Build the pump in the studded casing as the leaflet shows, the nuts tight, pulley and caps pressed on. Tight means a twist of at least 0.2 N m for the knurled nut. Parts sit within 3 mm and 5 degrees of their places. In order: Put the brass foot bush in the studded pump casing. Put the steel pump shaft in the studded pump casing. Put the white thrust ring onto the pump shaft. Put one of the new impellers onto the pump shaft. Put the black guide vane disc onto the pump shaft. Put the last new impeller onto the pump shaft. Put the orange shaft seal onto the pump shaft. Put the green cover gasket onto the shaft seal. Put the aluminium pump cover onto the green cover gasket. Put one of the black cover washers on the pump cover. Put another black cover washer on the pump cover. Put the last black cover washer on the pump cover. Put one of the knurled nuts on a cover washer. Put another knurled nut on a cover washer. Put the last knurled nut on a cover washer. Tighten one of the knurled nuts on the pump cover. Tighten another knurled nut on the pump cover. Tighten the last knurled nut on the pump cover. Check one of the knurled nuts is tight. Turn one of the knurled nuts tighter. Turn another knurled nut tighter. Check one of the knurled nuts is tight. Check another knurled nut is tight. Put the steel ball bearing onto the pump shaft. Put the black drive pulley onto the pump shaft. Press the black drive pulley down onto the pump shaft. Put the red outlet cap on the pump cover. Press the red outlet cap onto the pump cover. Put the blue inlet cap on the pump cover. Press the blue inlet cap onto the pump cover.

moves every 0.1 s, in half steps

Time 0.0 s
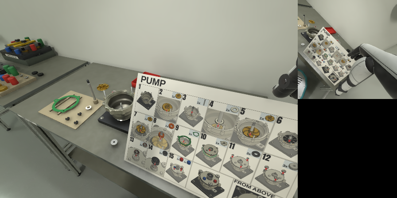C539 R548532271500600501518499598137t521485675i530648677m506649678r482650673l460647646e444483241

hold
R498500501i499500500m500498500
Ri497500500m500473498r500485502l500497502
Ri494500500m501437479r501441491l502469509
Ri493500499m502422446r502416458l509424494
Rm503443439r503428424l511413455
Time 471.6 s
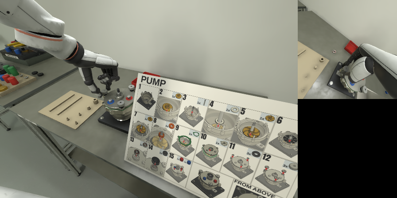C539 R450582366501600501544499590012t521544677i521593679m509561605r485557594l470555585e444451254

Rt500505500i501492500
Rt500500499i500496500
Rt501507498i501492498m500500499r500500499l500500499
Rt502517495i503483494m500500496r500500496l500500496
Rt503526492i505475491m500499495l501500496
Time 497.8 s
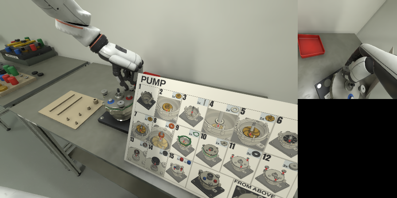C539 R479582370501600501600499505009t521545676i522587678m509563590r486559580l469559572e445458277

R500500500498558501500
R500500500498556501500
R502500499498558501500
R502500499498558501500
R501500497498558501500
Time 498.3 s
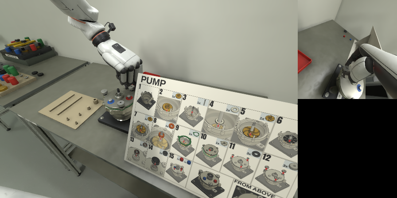C539 R478582370501600501587499451009t521545676i522587678m509563590r485560580l469560572e445465291

R501498497498558501500
R502498499498556501500
R500500500499556503500
R500500500501558502500
R502500499501558502500
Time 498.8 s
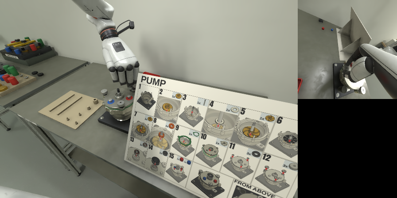C539 R478582370502600500548499412004t521549676i522585677m509563590r485560580l469560572e449474302

R502500499499558503500
R502500499499556503500
R502500499501556502500
R502500499501558502500
R502500499501558502500
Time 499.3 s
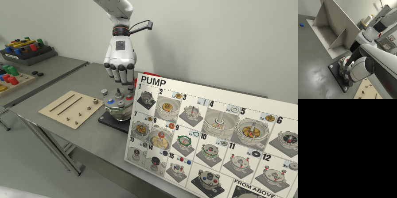C539 R478582371501600498495499400004t521549676i522584677m509563590r485560580l469560572e456482308

R501500497501558502500t501512497i502487496m500501499r500501499
R501498497501550502500
R502498499501538502500
R502498499503524501500t502512496
hold
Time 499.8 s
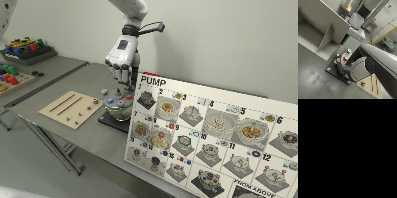C539 R478582371501600499459499409004t520549676i522584678m509564589r485561579l469560572e462484309

R501498497501502502500
hold
hold
hold
hold
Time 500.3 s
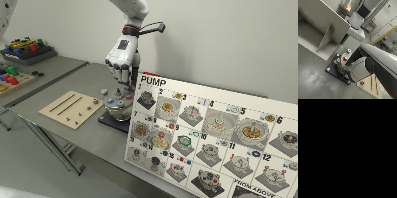C539 R478582371500600499459499409004t520549675i522584677m509564589r485561579l469560572e463484309

hold
Rt502511497i502488496
Rt501505499i501495499
Rt500499500i500501500
Rt500499500
Rt500498500i499502500
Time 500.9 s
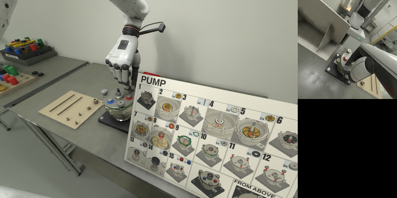C539 R478582371500600499459499409007t520547676i522586678m509564589r485561579l469560572e463484309

Rt500498500
Rt500496500i499503500
Rt501495500i500505500m500498507r500498506l501498505
Rt501495501m500497510r501496509l501496508
Ri500504500m500498512r501496510l500497509
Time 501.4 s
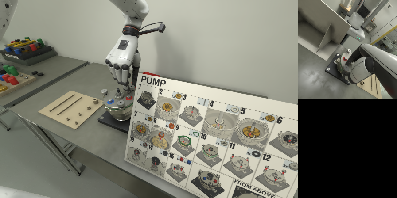C539 R478582371500600499459499409014t521541676i522592678m509561597r486558586l470556578e463484309

Rm500500509r500499508l500499507
R501498497500490500500t500499500m500501506r500500506l500500505
R501498497500476500500t501499500
R499498498500460500500m500500502
R499500498502446499500r500500501l500499501
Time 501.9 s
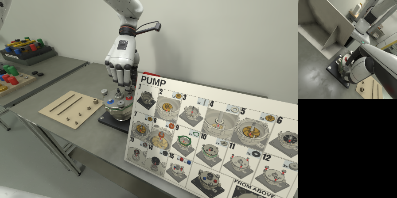C539 R478582371500600499481499402017t521540677i522593678m509562605r486557593l469556584e460484309

R500500500502440499500
R501500497499438498500
R501500497499438498500
R501498497501438497500
R501498497499436498500m499500500
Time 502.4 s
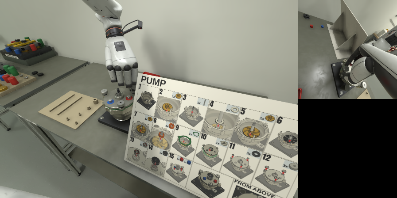C539 R478582370500600499540499408017t522540677i522593678m509562605r486557594l469555585e452478305

R499498498499438498500
R499498498502440499500
R499498498502438499500
R499498498501438497500
R499496498501438497500
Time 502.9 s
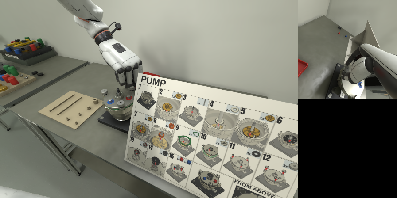C539 R478582370501600500585499447017t522540677i522594678m509562605r486557594l469555585e446468295

R499496498500440500500
R501498497500438500500
R501498497502438499500
R500498496502438499500
R502498495502438499500
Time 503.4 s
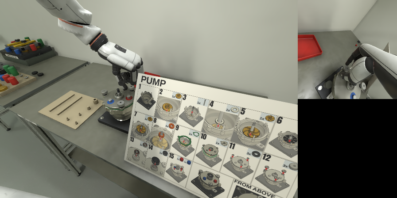C539 R479582370501600499600499505017t522540677i522594678m509562605r486557594l469555585e445459281

R503498496503440501500
R503498496503440501500
R501496497503440501500
R500498496502438499500
R501498497503440501500
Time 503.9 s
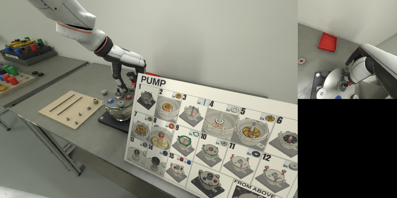C539 R479582370501600500579499561017t522540677i522594678m509562605r486557594l469555585e447454267

R503496496503448501500
R504498498503462501500
R502498499503478501500
hold
hold
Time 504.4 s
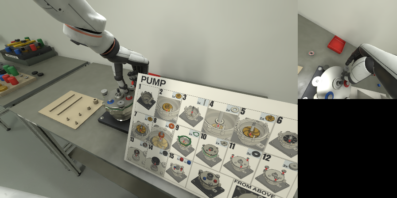C539 R479582371501600501561499579017t522540677i522594678m509562605r486557594l469555585e448453262

Rt499501500i499500500
Rt499505500i499496500
hold
Rt500505500i499495500
Rt500505500i500495500
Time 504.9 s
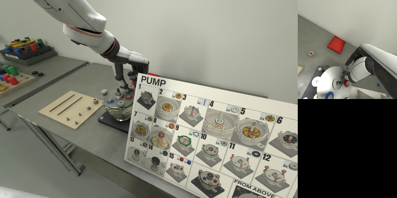C539 R479581371500600501562499579011t521544677i522590678m509562605r486557594l469555585e448453262

Rt500505500i500495500
Rt500500499i501494500
R502498499500508500500t500498500i500497500
R501498497500522500500t501505498i501495498m500500499r500500499l501500499
R501500497500538500500t501512497i501490496m500500496r500500496l501501496
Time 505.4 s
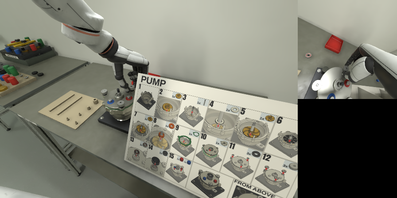C539 R479581370500600501571499571006t521547676i522585678m509562605r486557593l470555584e448453263

R501500497500550500500t501517496i502486495m500500495
R500498500500556500500m500500495r500500496l501501496
R500498500499556498500t502515496m500500496r500500496l501501496
R500498500497558499500m500500496r500500496
R500498500498558501500m500500496r500501496l500500497
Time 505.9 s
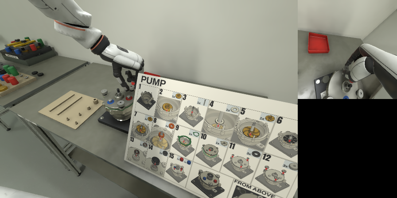C539 R479582370500600501597499524005t520548676i522585678m509562597r486557587l471557578e446456272

R502500499498558501500m500500496r500501496l500500497
R499498498497556499500m500500496r500501496l500500497
R500498500497558499500m500500496r499501496l500501497
R500500500500558500500m500500496r499501497
R502500499500556500500
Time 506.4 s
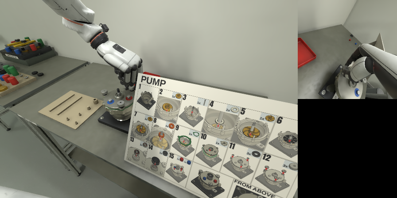C539 R479582370501600501595499470004t520548676i522585678m509562591r486559581l470558574e445462286

R501500497498556501500m500501497r500502498l500501498
R502500499498558501500
R502500499498558501500
R502500499499558503500
R502500499501558502500
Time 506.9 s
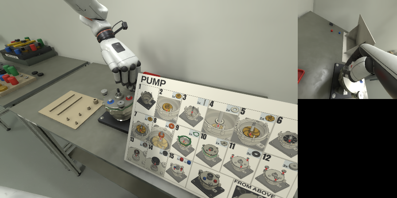C539 R478582370501600500565499424005t520548676i522585678m509563589r486560580l469559572e447471298

R502500499500558500500
R502500499499558503500
R504500498499558503500
R503500496501558502500t504513496m500501500r499501500l500501500
R503500496501558502500
